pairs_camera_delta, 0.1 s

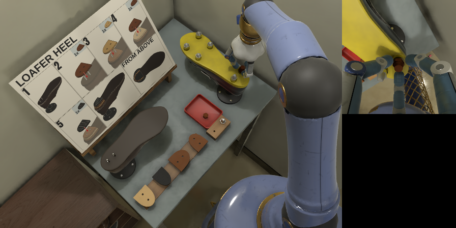R 221 -145 972, 7 40 91, 94 29 -19, 23, tips 0 -19 147, 18 10 147, -17 10 147. Base. Camera 1008, -5 -40 -92

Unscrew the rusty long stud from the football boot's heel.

position x=+0 y=+2 z=+2 rotation rx=+0.8 ry=+5.7 rz=+13.3 grip=+1 thumb thumb_x=+0 thumb_y=+0 thumb_z=+0 index index_x=+1 index_y=+0 index_z=+0 middle middle_x=+0 middle_y=+0 middle_z=+0 | base forward=+0 left=+0 turn_left=+0.0
